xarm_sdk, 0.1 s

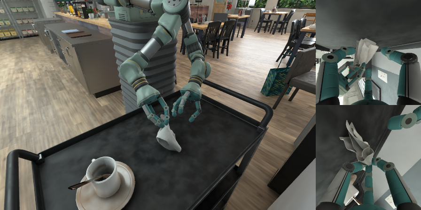R 539 -291 907, 77 1 -63, 63 -12 77, 1, tips 0 -6 148, 9 6 148, -7 6 148. L 527 -173 878, 32 -78 -53, 70 58 -42, 70, tips 0 43 146, 37 -22 147, -37 -22 146. Camera 862 -554 1279, -65 49 -57, 62 79 -2
right.set_servo_cartesian([539.4, -291.5, 907.1, 129.6, -5.7, 85.8])
right.set_gripper_position(8)
right.move_thumb(0.0, -6.4, 147.5)
right.move_index(8.6, 5.8, 148.2)
right.move_middle(-7.2, 5.6, 148.4)
left.set_servo_cartesian([527.5, -172.6, 878.0, -141.3, 47.2, 159.9])
left.set_gripper_position(418)
left.move_thumb(0.0, 42.9, 146.4)
left.move_index(37.3, -21.7, 146.5)
left.move_middle(-37.0, -21.7, 146.1)

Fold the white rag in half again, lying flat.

right.set_servo_cartesian([531.7, -304.0, 899.4, 129.7, -5.8, 85.5])
right.set_gripper_position(229)
right.move_thumb(0.0, 21.4, 128.3)
right.move_index(-25.0, -14.3, 118.6)
right.move_middle(27.1, -15.7, 117.7)
left.set_servo_cartesian([527.5, -172.8, 877.6, -141.3, 47.2, 159.9])
left.set_gripper_position(419)
left.move_thumb(0.0, 43.1, 146.4)
left.move_index(37.4, -22.2, 146.7)
left.move_middle(-37.3, -21.9, 146.2)
